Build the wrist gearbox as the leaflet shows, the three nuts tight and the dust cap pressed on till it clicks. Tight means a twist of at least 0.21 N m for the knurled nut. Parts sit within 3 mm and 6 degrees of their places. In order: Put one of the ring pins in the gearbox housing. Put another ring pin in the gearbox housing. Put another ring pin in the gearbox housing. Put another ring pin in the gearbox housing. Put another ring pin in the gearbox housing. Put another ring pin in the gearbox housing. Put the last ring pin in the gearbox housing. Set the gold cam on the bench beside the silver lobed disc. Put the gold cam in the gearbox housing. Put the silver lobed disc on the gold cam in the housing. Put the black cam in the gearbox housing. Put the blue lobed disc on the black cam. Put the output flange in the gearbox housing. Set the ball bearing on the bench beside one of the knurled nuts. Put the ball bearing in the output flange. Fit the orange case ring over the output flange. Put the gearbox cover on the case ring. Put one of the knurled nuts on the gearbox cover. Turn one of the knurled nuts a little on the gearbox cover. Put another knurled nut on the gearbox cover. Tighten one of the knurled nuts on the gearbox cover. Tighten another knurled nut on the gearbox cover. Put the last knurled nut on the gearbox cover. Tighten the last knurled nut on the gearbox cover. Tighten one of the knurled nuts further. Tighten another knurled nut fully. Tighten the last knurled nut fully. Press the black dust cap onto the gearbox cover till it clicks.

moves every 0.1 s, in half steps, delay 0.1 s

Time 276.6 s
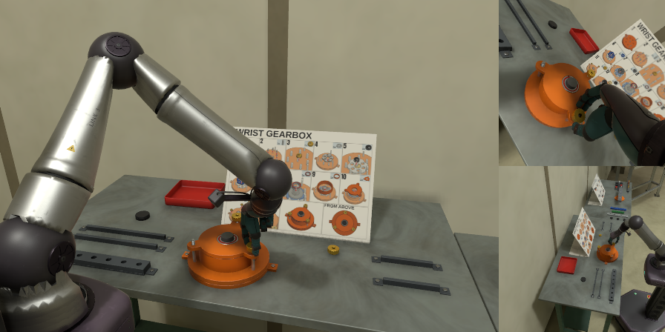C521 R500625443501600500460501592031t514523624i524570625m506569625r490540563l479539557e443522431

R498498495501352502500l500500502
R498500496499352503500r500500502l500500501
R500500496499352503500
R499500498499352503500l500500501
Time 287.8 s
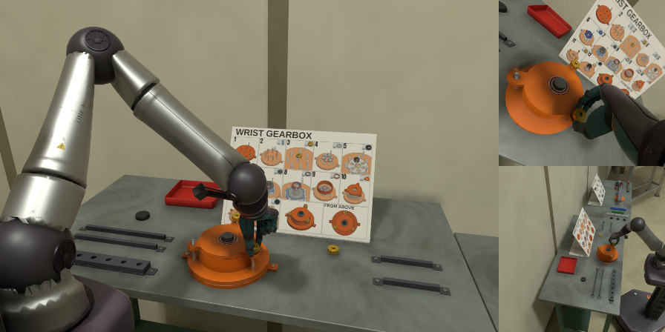C521 R499625443500600500530500595022t515527625i524564625m506565625r491541559l479540553e431518430

R501498497499530498500t501497500i500504500m500504500
R501498497
Ri500502500r500500501l500499501
Rr500500502l500499502
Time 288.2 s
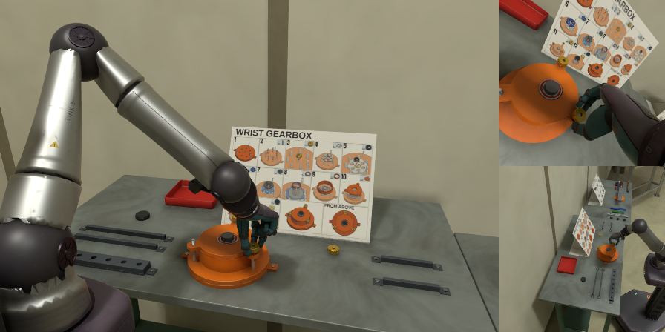C521 R499625443500600500548500588030t515524625i524568625m506569625r491541560l479540554e424516429

Rl501498503
Rr500500502
R499498498500496500500m500501500r500500502l500500502
R499500498500476500500
R500500500500450500500r499500502l500500501
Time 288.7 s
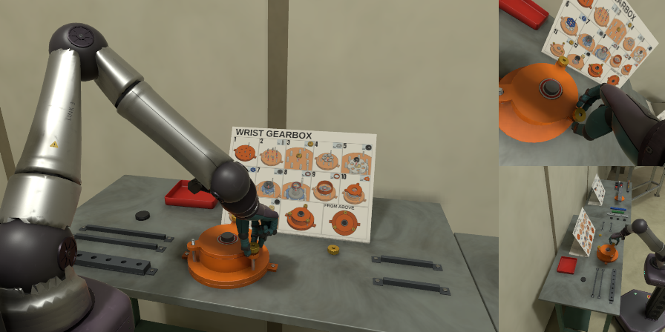C521 R499625443500600500547500588030t515524625i524569625m506570625r491540563l479538557e424516429

R502500499500414500500r499500502l500500502e573522511
R502498499500384500500r500500502
R500500496501366502500r500500502
R500500496501358502500
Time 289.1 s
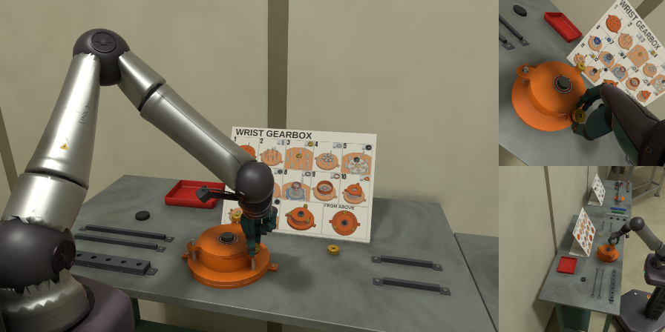C521 R499625443501600499499501600031t515523625i524569625m506570626r490540565l478539559e434518430

R499500494501354502500
R500498496501354502500
R500498496499354503500
R500498496499354503500
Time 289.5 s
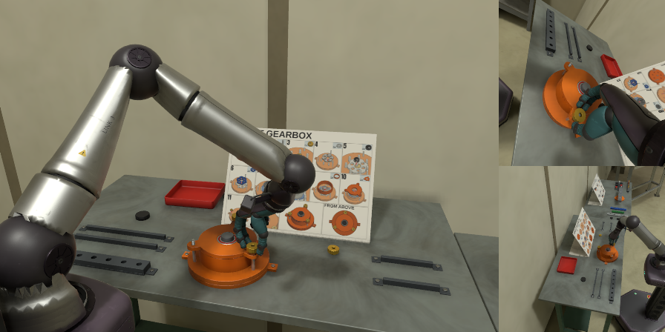C521 R499625443502600500426501567031t515523625i524569625m506570626r490540566l478539560e447525432

R499500498499354503500
R499500498499356503500t500506500i500496501m500495500
R500498500498376501500i500496501
R500498500498406501500t500506500i499495500m500495500
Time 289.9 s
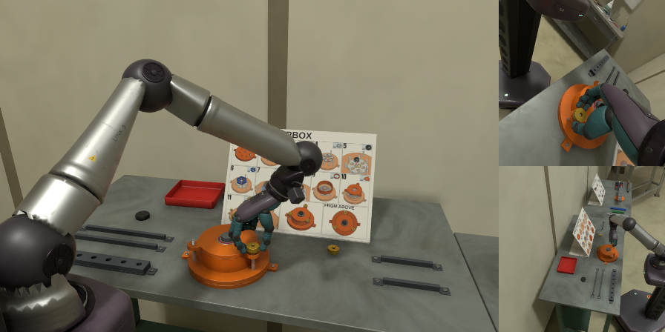C521 R500625442500600501400500491027t516526625i524568626m506568626r490540566l478539560e451532436

R498498501500462500500t499501499i499492499
R497500499500520500500t499503499i500497499
R499500498500576500500t499511497i499494498m500496498r500500499l501501499
R499500498500614500500t501518495i499493498m500494497r500500497l501500497
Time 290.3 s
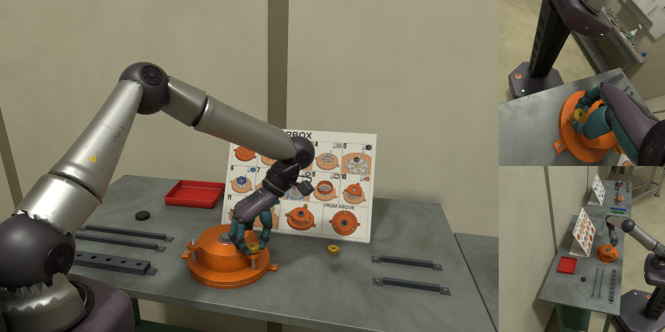C521 R499625443500600500402500480023t514527625i524564626m506565626r490540566l479539559e450533437

R499498498500634500500m500494497l501501497
R499498498500642500500r500500497e495468478
R499498498500644500500t503518495i498492497m500493497r500500497l501500497
R500498500502646499500t504520494i498491497m500492497l500500498
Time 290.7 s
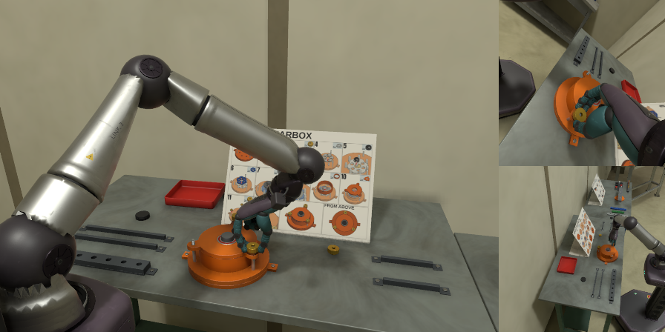C521 R499626442500600500411501546021t514528624i524564626m506565625r490540563l479540556e451530434

R500498500502646499500t504521494i498490497m500491497r500500497l500500498
R499498498502646499500r500501497l500500498
R499498498502646499500l500501498e409454489
R499498498502642499500t502517496i498492498m500494498
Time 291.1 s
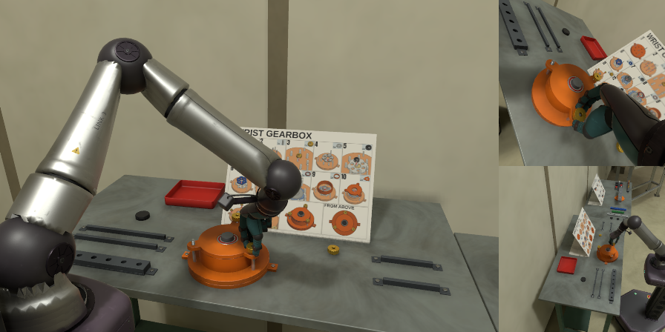C521 R500626443500600500475501597021t516528625i524564626m506564625r490541559l479540554e443522431

R499498498502624499500t500506498i499497499m500498499r500500501l500500501
R498498496500592500500t500499500i500501500m500501500
R499498498500536500500t500497500i500504500m500503500r500499501
R499498498499480498500t501496500i500505500m500504500e511506504
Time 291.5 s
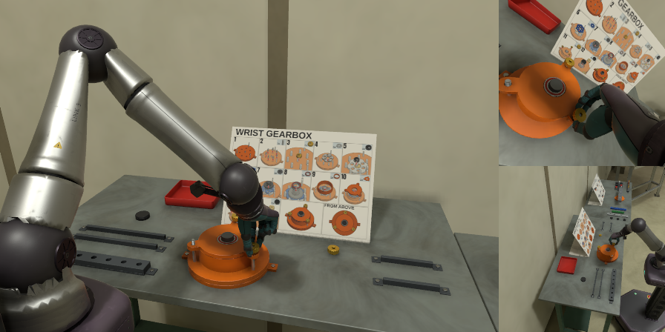C521 R499626443500600500541500591025t515526625i524565626m506566625r490541560l478540554e427516429

R501498497499424498500
R501500497499386498500i500503500r500500501l500500501
R501500497500364500500r500500502l500500502
R500500496501356502500t500501500l500500503
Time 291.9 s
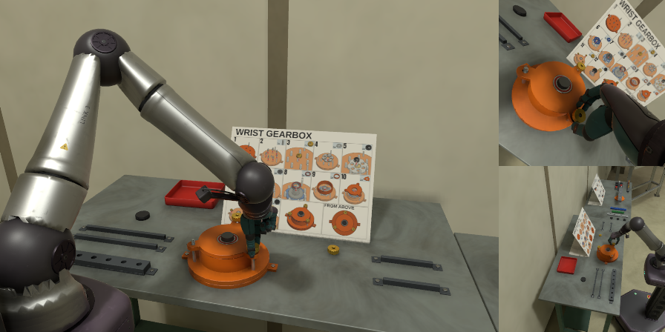C521 R499625443501600499500501600031t515523625i524570626m506569625r490540560l478540555e434518430

R500498496501354502500r500500502e580552516
R499498494501354502500r500500502
R498498496499352503500r500500502l500500502
R498500496499352503500m500501500r500500502
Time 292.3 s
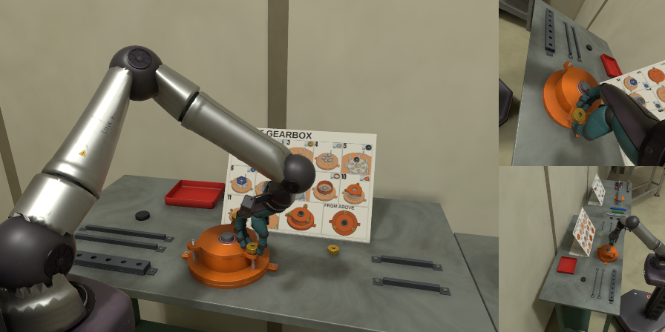C521 R499625443501600500420501559031t516524625i524570626m506569625r490540563l478540558e449528433

R498500496499352503500r500500502
R501498497499356503500t499506500i500494500m500495500r500500502l501499501
R499498498499376503500m500495500
R500498500498406501500i500494500m500495500
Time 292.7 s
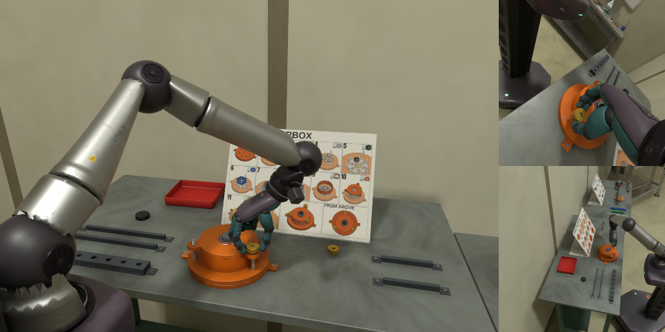C521 R500625443500600501401500483024t515527625i524566626m506566625r490540565l479539559e450534437

R499498498498462501500t500500499i499494500m500499500
R499498498500518500500t500506498i499497499m500498499
R499500498500576500500t501515496i499494498m500494498r500501498l500501498
R499500498500614500500t501520495i499492497m500492497r500500497l501500497
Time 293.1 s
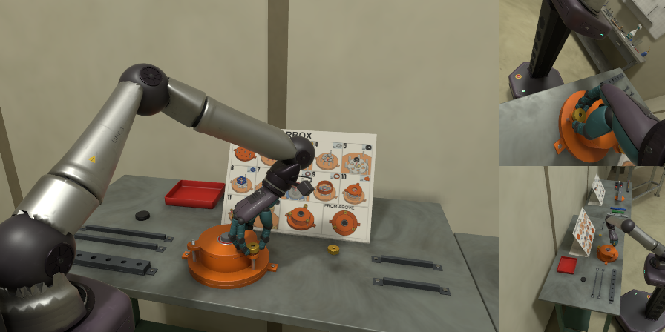C521 R499625443500600500404500473023t515526624i524564626m506565625r490540566l479539559e449534438

R499498498500634500500t502516496i499494498m500494498l501500497
R499498498500642500500t502516496i498493498m500493498r500500497l501500497
R499498498502646499500t503518495i498492498m499492497r500500497
R500498500502646499500t503520494i498491497m499491496l500500498
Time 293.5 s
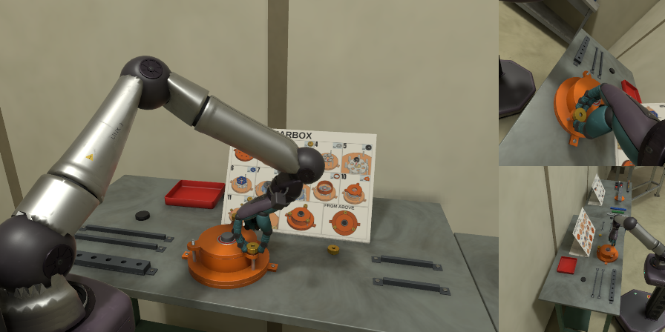C521 R499626442500600499411501546021t514528624i524564625m507565625r491540562l479539556e451530435

R500498500502646499500t503521494i498490497r500500497l500500498
R500498500502646499500l500500498e426454487
R500498500502646499500r499501497l500501498
R499498498502642499500t502516496i499493498m500494498r500501499
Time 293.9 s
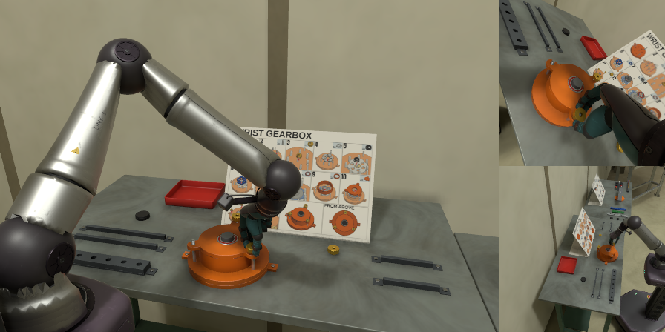C521 R499626443500600500475501597021t515528625i524564625m506564625r491540559l479539553e443523431

R499498498502622499500t500506499i500498500m500498500r500500501l500500501
R499498498500592500500t500499500i500501500m500501500
R499498498500536500500t500497500i500503500m500503500e465494500
R501498497499480498500t501496500i500505500m500504500
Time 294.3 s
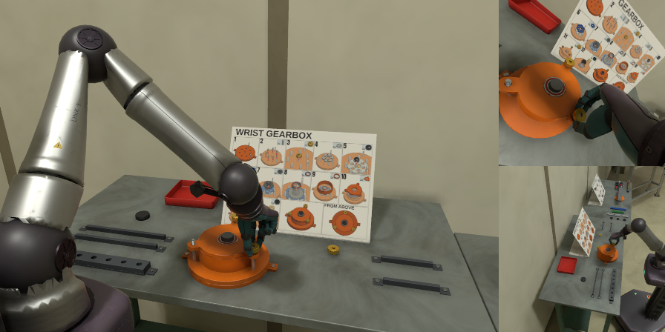C521 R499626443500600500540500592024t514526625i524565626m506566625r491540559l479540554e428517430

R501500497499424498500m500503500
R501500497500386500500i500503500r500500501l500500501
R501500497500366500500r500500503l500500502
R500498496501356502500r500500504e592548513
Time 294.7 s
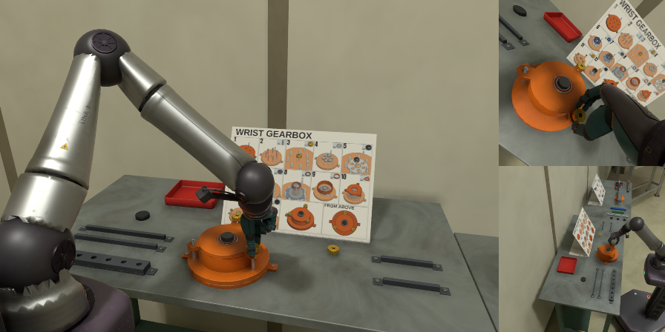C521 R500626443501600499490501599031t515523625i524570626m506569625r491540560l479540555e438520431

R500498496501354502500t500501500r500500504l500500502
R499498494501352502500r499500503l500500502
R499500494499352503500
R498500496499352503500r500500502l500500502
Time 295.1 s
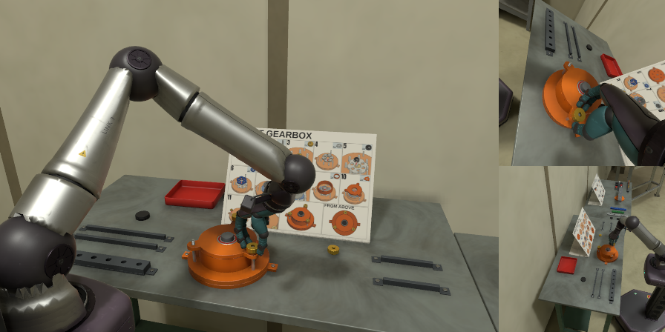C521 R500626443501600500419501559030t515524625i524570626m506569625r490540565l478540557e449528433

R499500498499352503500m501501500
R499498498499356503500t500507500i500494500m501495500l501500502
R499498498499376503500
R499498498498404501500t500506500i500494500m500495500
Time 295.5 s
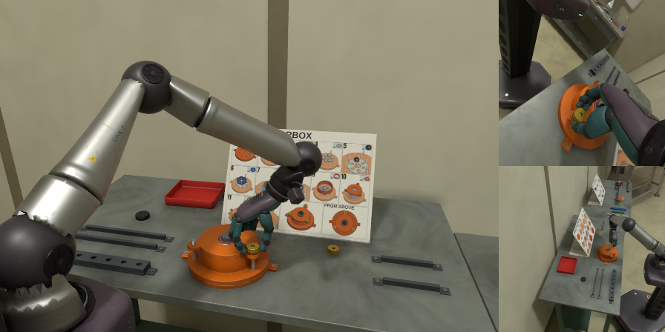C521 R500626443500600501401500483024t515527625i524566626m507566625r490540566l479539559e450534437

R499498498498440501500t500500499i500493500m499500500
Rt500510497i499495498m500496498r500500499
R499498498500488500500t500518494i498493497m500493497r500500497l500500497
R500498500
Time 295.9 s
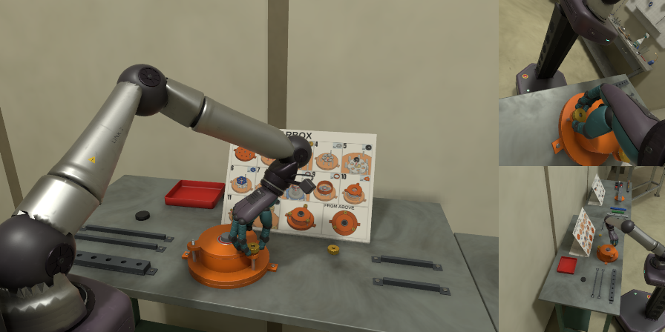C521 R500626442500600500409500458022t516527625i524564625m506565625r490540565l479540559e447535439

Rt500517496r500500497
Rr500500497l501500498
R497498499500512500500t500520494i499490497m499491497r500500497l501501498
R497498499500534500500t500522493r500500497l500501498
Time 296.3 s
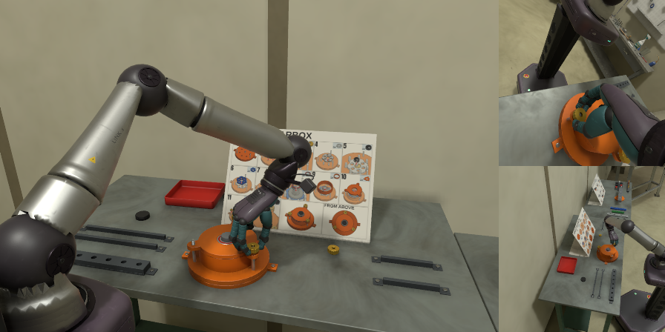C521 R500626443500600500409500458021t516528625i524564625m506565625r491540561l479540555e447535439

R497498499500568500500t501523492i498489496m500490496r500500497l500500498
R497498499500602500500t502526491i497488496m500489496l500500498
R497498499500628500500t503528489i497487496m500488495r500501498l500500498
R497498499502640499500t502526490i498488496l500501498
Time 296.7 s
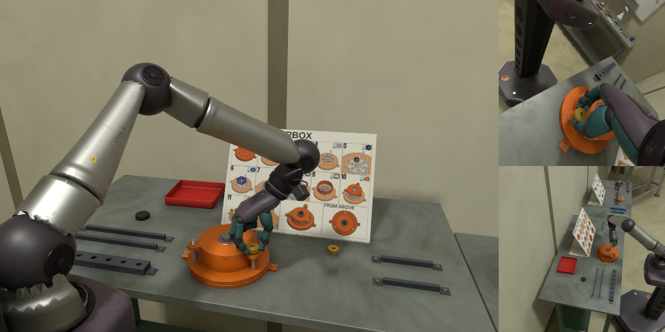C521 R500626442500600500400500496020t515529625i524564625m506565625r491540558l479540553e450534437

R497498499503646501500t503528490i498487496r499501499
R498498501503646501500t503529489i498486495m499487495r499501499
R500498500502646499500l500501499
R500498500500646500500r500501499e435454488
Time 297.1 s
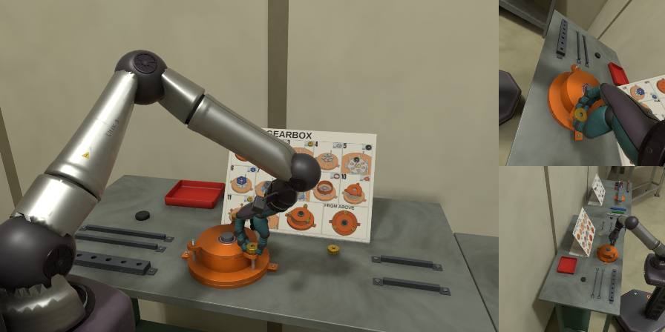C521 R499626442500600500430500571020t515529625i524563625m506564625r490541557l479541552e449528433

R500498500502646499500
R500498500502646499500
R499498498502634499500t501516496i498493498m500494498
R499498498500612500500t500501500i500501500m500501500e405474493
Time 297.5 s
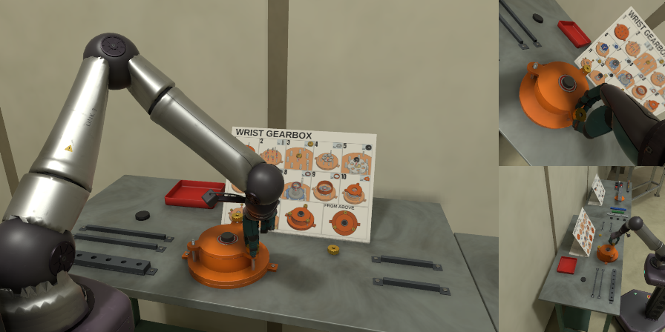C521 R499626443500600500505500600020t515528625i524563625m505564625r490542556l478542551e438520431

Rt500498500i500502500m500502500
R501498497499510498500t500496500i500504500m500504500
R501498497499452498500t501496500i500505500m500504500
R503498497499404498500
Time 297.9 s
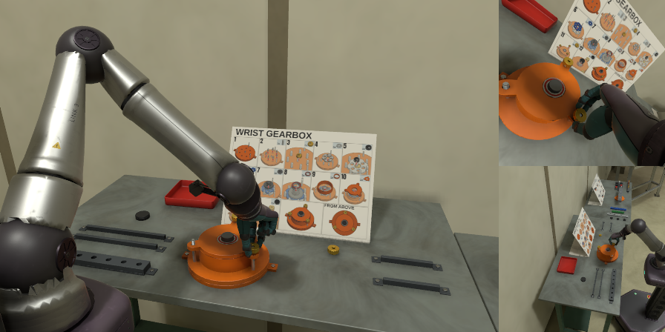C521 R499626443500600500537500593027t515525625i524566625m505568625r490542556l478542551e427517430

R501500497500374500500m500501500r500500503l500498503e595534512
R500500496500360500500t500500499m501500500r500499504l500499503
R499500494501354502500r500497505l501498506
R499498494501352502500i499500500r500499506l500500504
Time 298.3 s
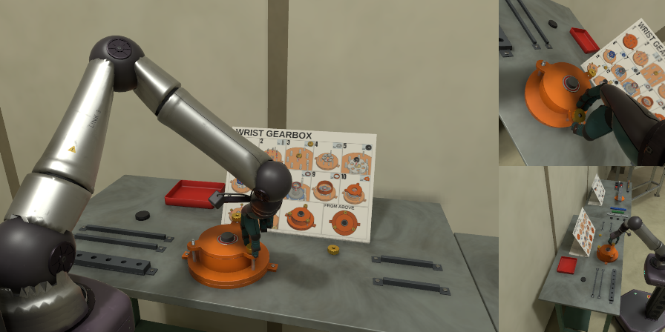C521 R499626443501600499470501595031t515523624i524569625m506570625r490541560l478541554e440521431

R500498496501352502500t500501500
R500500496501352502500r500501503l500500502
R500500496499354503500r500500502
R501500497498354501500
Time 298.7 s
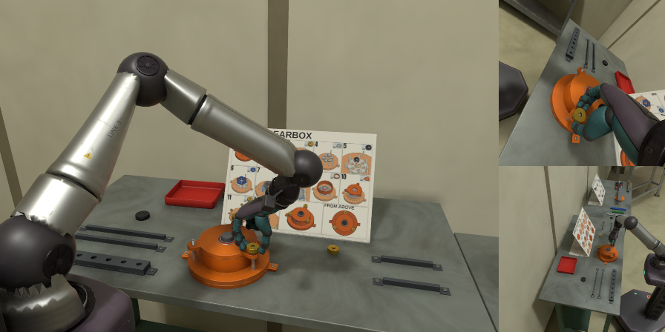C521 R499626443501600501405501531030t515524624i523569625m506570625r490540565l478540558e451531435

R499498498498366501500t500504500i500496500m500495500l501499502
R500498500498388501500
Rt500504500i500496500m500495500
R499498498498490501500t499499500i500496500m500501500
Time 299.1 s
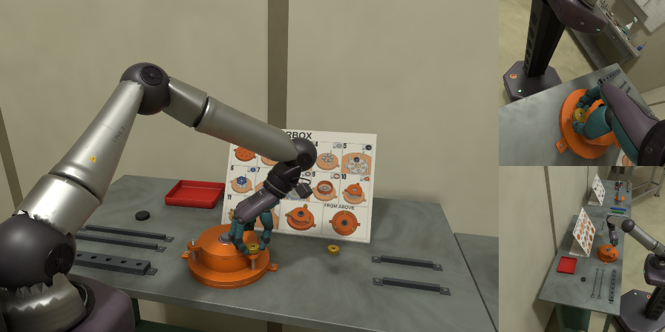C521 R499626443500600501406500466025t516526624i524566625m506566625r490540566l479539560e448534438

R499498498500548500500t499501500i501500500m500499500
R499500498500596500500t500511497i499496499m500494498r500500499l500500499
R499500498500626500500t502521494i499492497m500490496r500500497l500500497
R499500498500640500500t503518495i499493498m500492497l501500497
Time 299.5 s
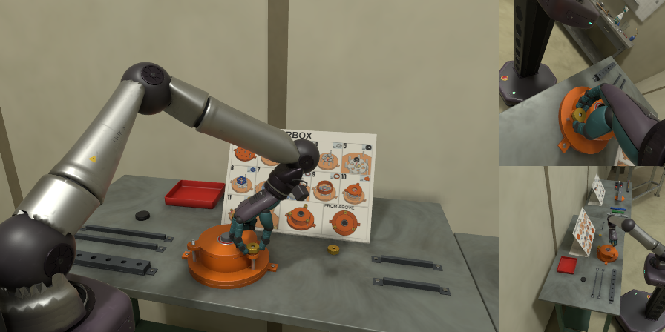C521 R499626443501600500400501506022t514528624i524565625m506564625r490540565l479539559e451533436

R499498498503646501500t503519494i499492497m499491496r500500497
R499498498502648499500t504522493i498491497m499490496r500500497l501500497e469458481
R499498498502648499500t504524492i498489497m499489496
R499498498500648500500t505527490i498488496m500488495r500500497
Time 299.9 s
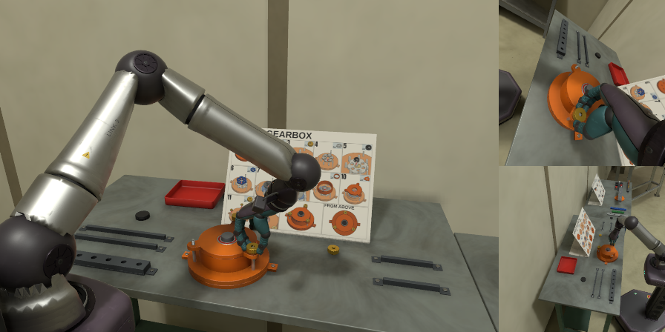C521 R500626443501600500437501578021t515528624i524564625m506564625r490540561l479539555e447526433

R499498498502648499500r500500497l500500498
R499498498502648499500l500500498
R497498497502634499500t501514496i499494498m500494498r500500499l500500499e397464492
R497498497502612499500t499500500i499500500m499500500r500500502l500500501
